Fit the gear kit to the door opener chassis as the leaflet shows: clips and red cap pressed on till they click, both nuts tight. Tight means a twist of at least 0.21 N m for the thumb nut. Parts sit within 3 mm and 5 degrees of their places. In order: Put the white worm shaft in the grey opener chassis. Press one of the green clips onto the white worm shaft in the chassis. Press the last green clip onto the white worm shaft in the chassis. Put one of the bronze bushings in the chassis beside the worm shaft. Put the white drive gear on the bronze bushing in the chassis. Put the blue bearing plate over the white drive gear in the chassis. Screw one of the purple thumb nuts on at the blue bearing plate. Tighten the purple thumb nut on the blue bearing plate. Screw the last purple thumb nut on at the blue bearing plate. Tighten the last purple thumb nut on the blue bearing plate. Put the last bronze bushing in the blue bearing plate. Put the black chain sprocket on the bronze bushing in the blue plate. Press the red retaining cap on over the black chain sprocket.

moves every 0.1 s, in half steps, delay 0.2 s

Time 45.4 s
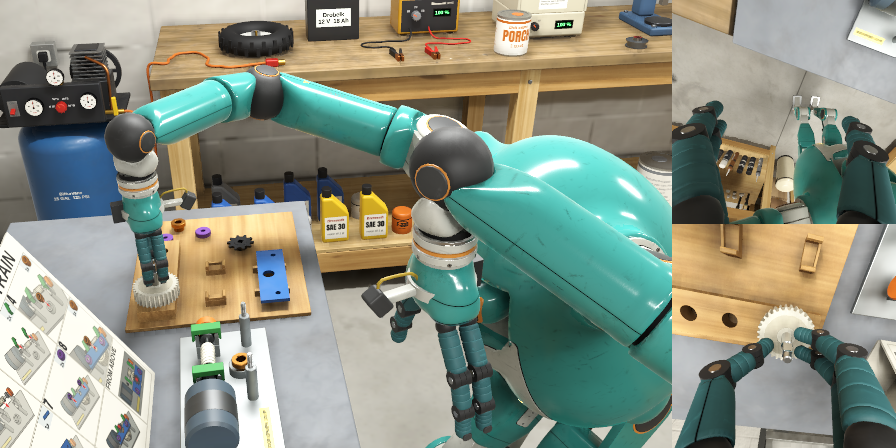C530 R425666496500600500538500408022t500480646i512519647m488519647e467613557 L525628393500600500458500591126t500575645i512426647m488426647e584600359

hold
Rt500504500i500495500m500496500
Rt500505500i500494500m500495500
Rt500505500i500494500m500495500
Rt500505500i500494500m500495500
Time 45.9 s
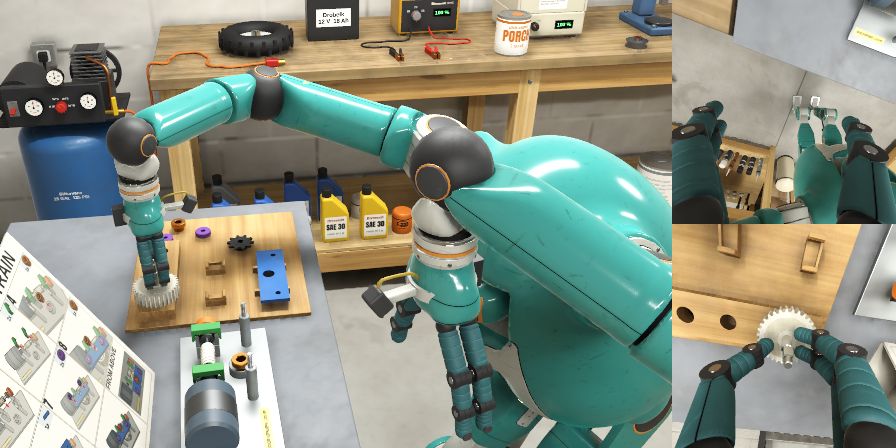C530 R425667496500600500538500408021t500481646i512518647m488518647e467614558 L526628393500600500458500591126t500575645i512426647m488426647e584600359

Rt500505500i500494500m500495500
Rt500505500i500494500m500495500
Rt500505500i500494500m500494500
Rt500503500i500495499m500494500
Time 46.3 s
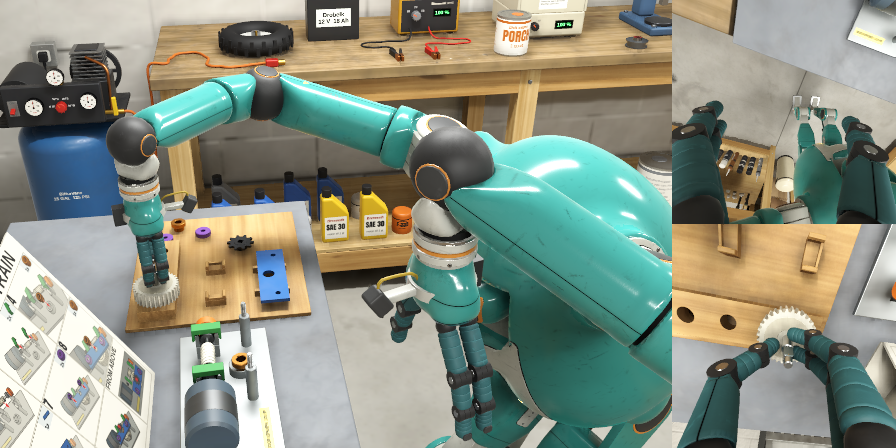C530 R425667496500600500538500408008t500487646i512511647m488512647e467614558 L526628393500600500458500591126t500575645i512426647m488426647e584600359

Rt500503499i500497499m500498499
Rt500506497i500495497m500496497
hold
Rt500507497i500494498m500495498
Ri500494498
